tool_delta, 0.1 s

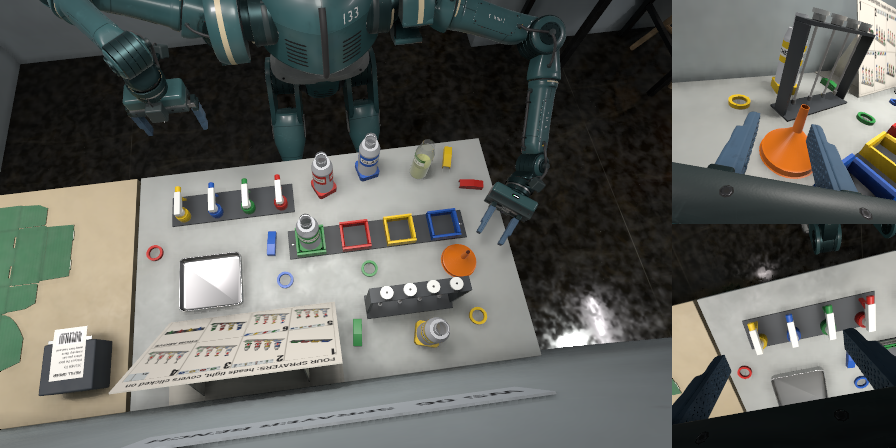R -361 735 498, 0 100 0, 99 0 13, 110. L 371 929 308, -54 17 -82, -84 0 55, 47. Base. Camera 1021, -1 94 34, 100 1 0

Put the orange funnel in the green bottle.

R500500500 L489514517488500502500 B500500500
